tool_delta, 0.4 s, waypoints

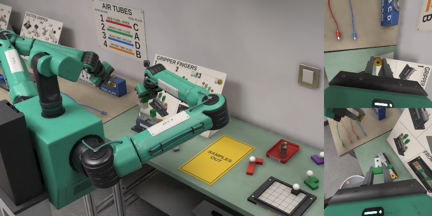R -132 919 1695, -30 79 53, 87 0 49, 25. L -302 944 1899, 31 81 49, 67 -56 49, 24. Base. Camera 1128, -3 50 87, 100 6 0

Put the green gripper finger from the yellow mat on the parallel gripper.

R523489544521500474475 L500500500500500500476
